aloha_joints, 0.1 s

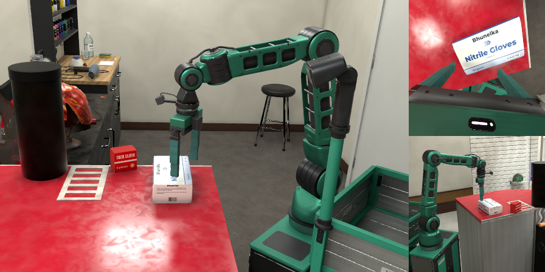R joints -67 5 -11 103 -1 71 40, 525 343 1057, 1 0 -100, 29 -96 0, 128. Camera -268 1247 1616, 58 -73 -36, -77 -64 5
[-1.171, 0.089, -0.191, 1.792, -0.010, 1.248, 0.696, 1.00]

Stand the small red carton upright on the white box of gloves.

[-1.135, 0.140, -0.233, 1.723, -0.065, 1.276, 0.526, 0.81]
